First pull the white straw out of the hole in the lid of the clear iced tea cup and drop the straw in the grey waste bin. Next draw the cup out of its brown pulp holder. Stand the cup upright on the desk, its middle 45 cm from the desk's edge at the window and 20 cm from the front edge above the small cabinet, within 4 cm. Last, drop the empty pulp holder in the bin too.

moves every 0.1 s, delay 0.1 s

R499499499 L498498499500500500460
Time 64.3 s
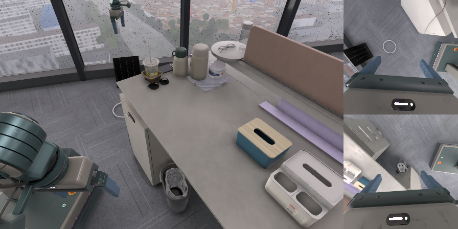C544 R454607302518597516402517508110e364592314 L411639600500600500477500403110e342547554

L503497492500498499460
L510495481500495498460
L521492466501492496500
L530490453501488494460
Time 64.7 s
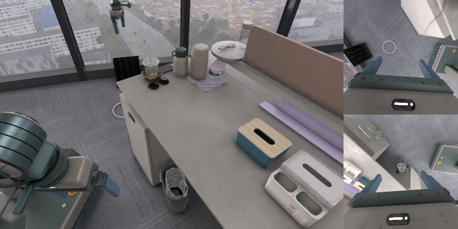C544 R454607302518597516402517508110e365592314 L413639598501600500480500402093e342546555

R498499499 L537489444501486492460
L540488439501485492476
L541488438501484492500
L542488438500484491500
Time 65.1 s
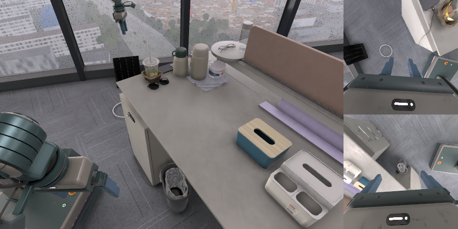C544 R454607302518597516402517508110e365592314 L425636580508600503495503400040e343540556

L542488438500484491500
L542488438500484491500
L542487438501484491500
L543487438501483491500
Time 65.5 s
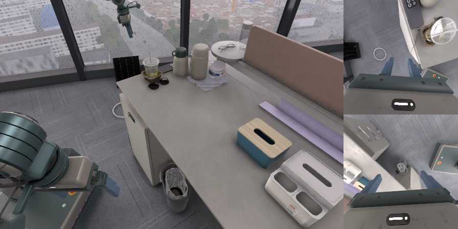C544 R454607302518597516402517508110e364592314 L438633561516599505513503401040e343547554

L543488438501483491500
L543488438501484492500
L542488441501485492500
L539488444501485492500
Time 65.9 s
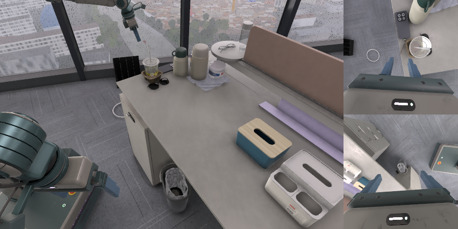C544 R454607302518597516402517508110e364592314 L452630541524597510531502405040e347567546

L532490454501487493500
L523492465501491495500
L514494478501494497500
hold
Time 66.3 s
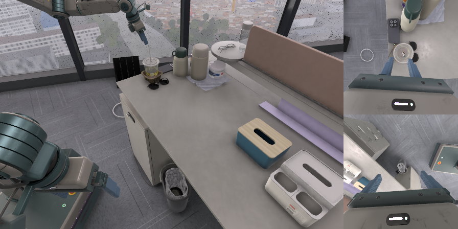C544 R454607302518597516402517508110e364592314 L462627527529595514543500410040e355582533

hold
hold
hold
hold
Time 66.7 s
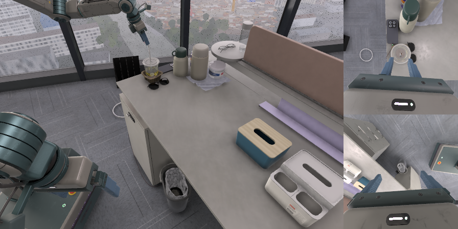C544 R454607302518597516402517508110e364592314 L463627525529594515545500411040e357585530

hold
hold
L498498499
L497497499
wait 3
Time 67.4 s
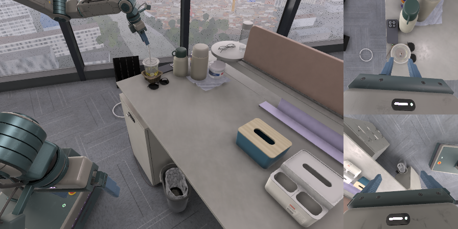C544 R454607302518597516402517508110e364592314 L463627525529594515545500411040e357584530

L502510501
L507523502
L511536504
L513540505
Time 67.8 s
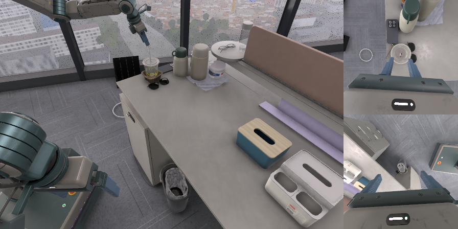C544 R454607302518597516402517508110e364592314 L463629525529594515545500411040e358586529

L511536505
L508528503
L504516502
hold
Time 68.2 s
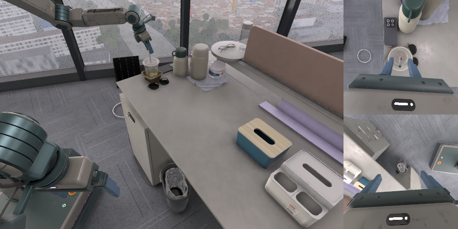C544 R454607302518597516402517508110e364592314 L468642527529595515545500411040e361591522

hold
hold
hold
L499499499500500500460
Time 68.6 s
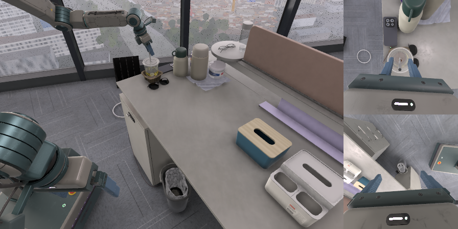C544 R454607302518597516402517508110e364592314 L468644527529594515545500411040e361592520

hold
hold
hold
hold
hold
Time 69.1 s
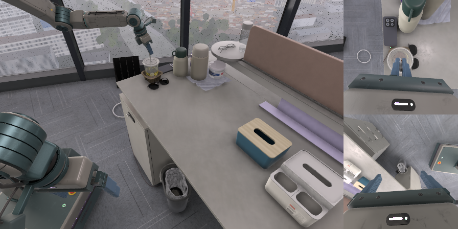C544 R454607302518597516402517508110e364592314 L468644527529595515545500411006e361592520

L499496500
L499486500
L499472499
L498454499
L498440499
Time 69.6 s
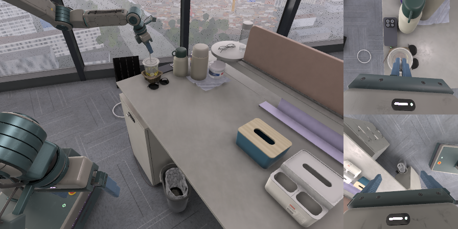C544 R454607302518597516402517508110e364592314 L468641527529595515545500411006e361591521

L498431499
L497426498
L496427493500501499500
R499499499 L494432485
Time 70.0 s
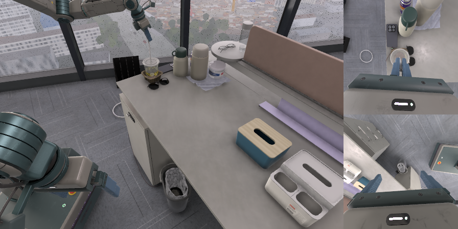C544 R454607302518597516402517508110e364592314 L468622527529594515545500411006e363584528

L490451467501502498500
L485473449501503497500
L481491436502504496500
L480500430502505495500
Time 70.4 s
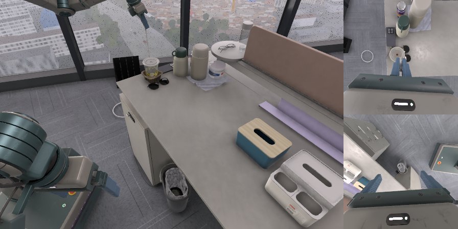C544 R454607302518597516402517508110e364592314 L466604519532594515543500410006e364579531

L479503428502505495500
L480503427501505495500
L479505427501505495500
L479507428501504495500
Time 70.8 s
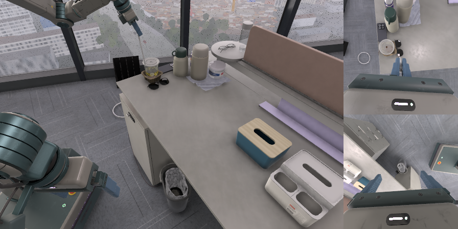C544 R454607302518597516402517508110e364592314 L460605500537592515539500408006e362591521

L479510428502504495500
L480513429502505495500
L481519430502505495500
L481525433502505495500
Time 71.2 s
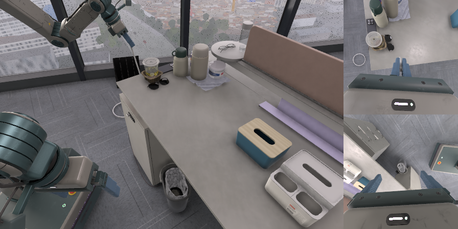C544 R454607302518597516402517508110e365592314 L453609474543589514533499406006e359607500

L482533436502505495500
L483539441502504494500
L484546447502504495500
L486553453502504495500
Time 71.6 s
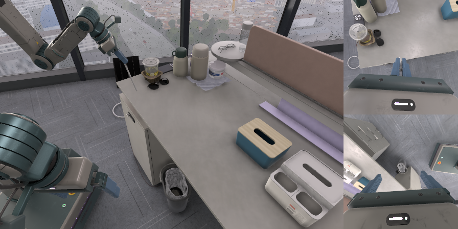C544 R454607302518597516402517508110e365592314 L447618454549586514528499404006e348620471

L488558458502504495500
L489561462501504495500
L490560466501504496500
L491555470501504496500
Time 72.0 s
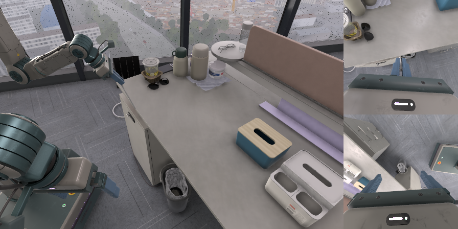C544 R454607302518597516402517508110e365592314 L443636440554583513524500403006e331623451

L493543476501503497500
L494531483
L496517490500502498500
L497508496500501499500
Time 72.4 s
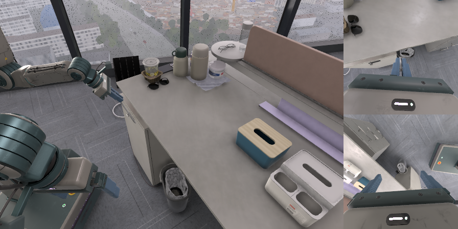C544 R454607302518597516402517508110e365592314 L441651431557581512521500402006e322623442

hold
hold
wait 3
L500499501
L501499502
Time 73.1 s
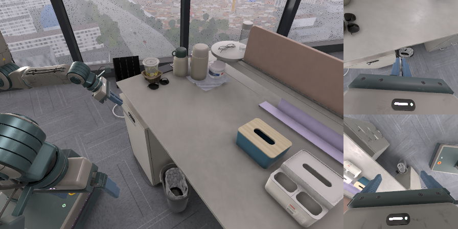C544 R454607302518597516402517508110e365592314 L440654430558581512520500402006e320623442

hold
hold
hold
hold
hold
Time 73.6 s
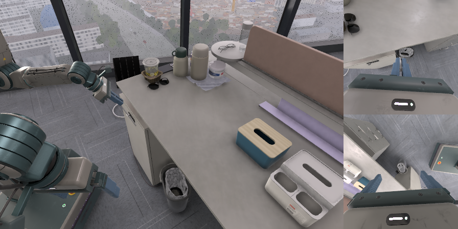C544 R454607302518597516402517508110e365592314 L441654430558581512520500402006e321623442

R499500501 L499501501
R499503501e501504500 L499504501e502505500
R499507501e501508500 L499508501e502509500
R499512500e501513500 L499512500e502514500
R499516500e501517500 L499516500e502518500
R499520500e501521500 L499520500e502522500
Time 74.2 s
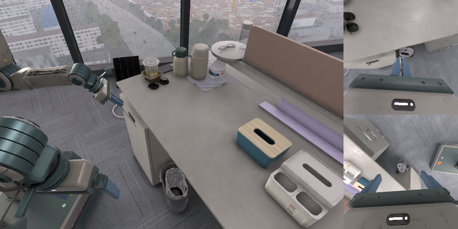C544 R454610302518597516402517508110e365594314 L441656430558581512520500402006e321625442

R499525501e501525500 L499525500e502526500
R499528501e500527500 L499529500e502528501
R499532501e500529500 L499533500e502529501
R499533501e499529500 L499533501e502529501
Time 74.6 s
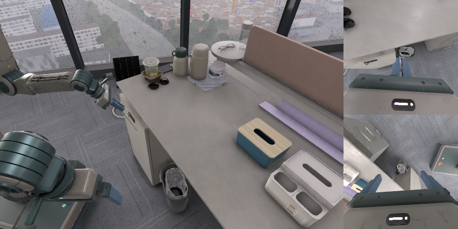C544 R454617302518597516402517508110e364602314 L441664430558581512520500402006e321632442

R499530500e500529500 L499530501e502529501
R499529500e501528500 L499529501e502529501
R499527500e501528500 L499527500e502529500
R499527501e501528500 L499528500e502529500
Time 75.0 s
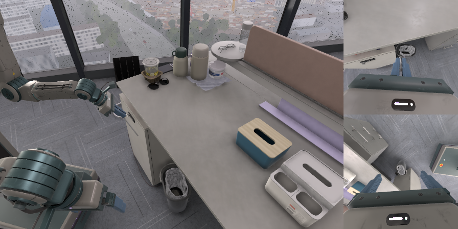C544 R454628302518597516402517508110e364611314 L441674430558581512520500402006e321642442

R499527501e501528500 L500527500e502529500
R499528501e501528500 L500528501e502529501
R499527501e501528500 L500527501e502529501
R499527501e501528500 L499528501e502529501
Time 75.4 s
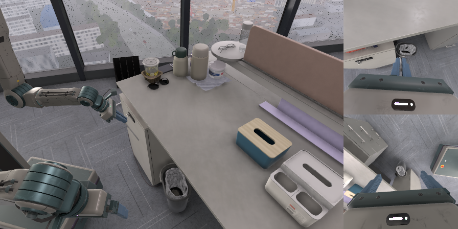C544 R454637302518597516402517508110e364621314 L441684430558581512520500402006e321651442

R499526500e501528500 L499527500e502529500
R499527500e501528500 L499528500e502529500
R499527500e501528500 L499527500e502529500
R499527501e501528500 L499527500e502529500
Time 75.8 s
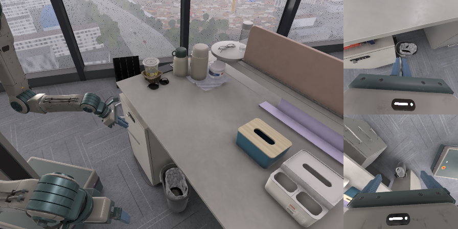C544 R454646302518597516402517508110e364630314 L441693430558581512520500402006e321660442

R499528501e501528500 L499528500e502529500
R499527501e501528500 L499528501e502529500
R499527500e501528500 L499527501e502529500
R499528500e501528500 L500528501e502529501
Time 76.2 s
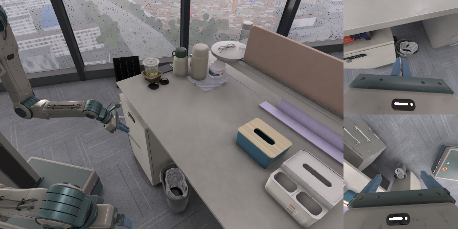C544 R454655302518597516402517508110e364639314 L440702430558581512520500402006e321669442

R499527500e501528500 L500527500e502529500
R499527501e501528500 L500527500e502529500
R499528501e501528500 L499528500e502529500
R499527501e501528500 L499527500e501529500
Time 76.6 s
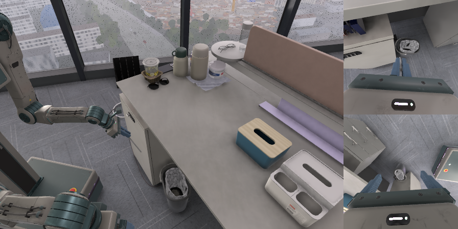C544 R454665302518597516402517508110e364648314 L441711430558581512520500402006e321678442

R499528500e501528500 L499528500e501529500
R499528500e501528500 L499528500e501529501
R500527500e501528500 L499527501e502529501
R500527501e501528500 L499527501e502529501
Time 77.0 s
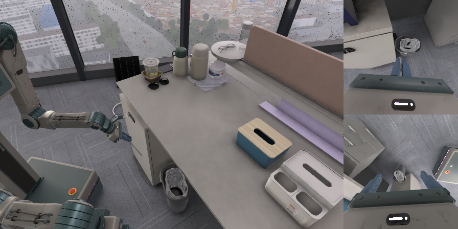C544 R454674302518597516402517508110e364657314 L441720430558581512520500402006e321688442

R500526501e501528500 L500527501e502529501
R499528501e501528500 L500529500e502529500
R499527500e501528500 L500528500e502529500
R499528500e500528500 L499528500e501529500
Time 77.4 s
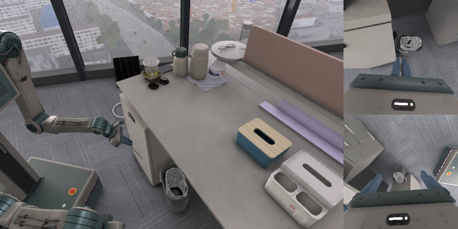C544 R454683302518597516402517508110e364666314 L441729430558581512520500402006e321697442

R499527500e501528500 L499527500e501529500
R499527500e500528500 L499528500e501529500
R499527501e501528500 L499528500e502529500
R499527501e501528500 L500528500e502529501
